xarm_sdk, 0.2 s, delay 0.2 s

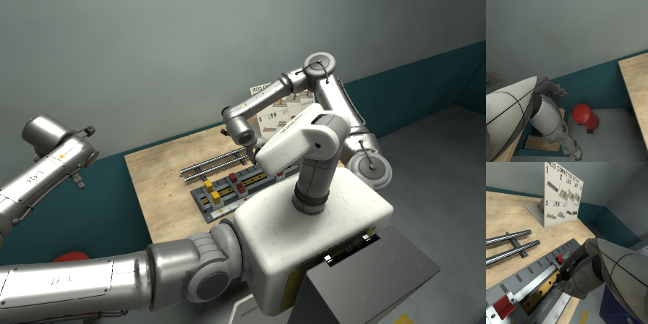R 493 -117 154, 0 -1 -100, 40 -92 1, 13, tips 16 35 134, 27 66 136, 6 63 135, -11 47 60. L 526 513 299, 0 0 -100, -82 -57 0, 104, tips 9 10 133, 25 -112 135, 7 -113 135, -11 -113 131. Base. Camera -172 264 815, 67 -33 -66, -44 -90 -1
right.set_servo_cartesian([493.3, -117.4, 154.0, 179.4, 0.2, 23.7])
right.set_gripper_position(108)
right.move_thumb(16.0, 35.0, 134.0)
right.move_index(26.8, 65.9, 135.9)
right.move_middle(6.5, 62.8, 134.5)
right.move_ring(-10.8, 47.0, 60.1)
left.set_servo_cartesian([525.7, 513.1, 298.7, -179.9, 0.0, -55.1])
left.set_gripper_position(850)
left.move_thumb(8.8, 10.0, 133.1)
left.move_index(24.9, -112.4, 134.9)
left.move_middle(6.5, -112.6, 135.3)
left.move_ring(-11.3, -113.3, 131.3)
base.move(0.0, 0.0, 0.0)

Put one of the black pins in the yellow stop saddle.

right.set_servo_cartesian([488.9, -12.2, 152.0, 179.8, -0.1, 13.9])
right.set_gripper_position(3)
right.move_thumb(16.0, 51.1, 129.0)
right.move_index(23.9, 53.9, 131.8)
right.move_middle(6.4, 59.5, 133.1)
right.move_ring(-10.8, 46.4, 60.2)
left.set_servo_cartesian([525.9, 512.8, 298.6, -179.9, 0.0, -55.1])
left.move_thumb(8.8, 9.9, 133.1)
